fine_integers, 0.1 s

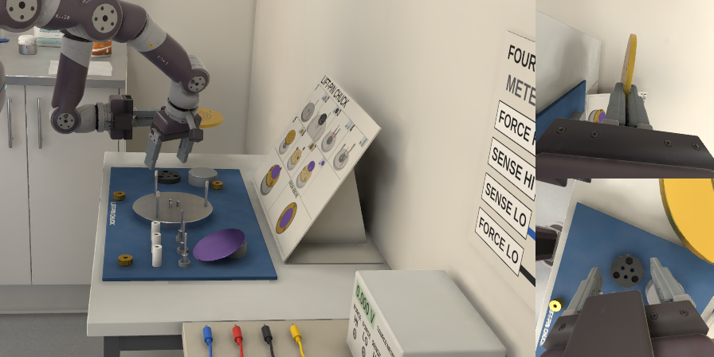R 473 190 57, -18 30 -94, 85 53 0, 76. L 468 311 118, 99 15 -1, 1 0 100, 8. Base. Camera 384 -1461 642, 18 92 -35, 98 -16 8
47349,19003,5676,-13617,-24694,-2523,7600,46755,31069,11774,11436,13239,13161,790,0,0,0

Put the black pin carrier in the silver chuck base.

47409,19013,5735,-13608,-24674,-2580,7600,46721,31020,11920,11334,13152,13210,0,-10,-9,-3
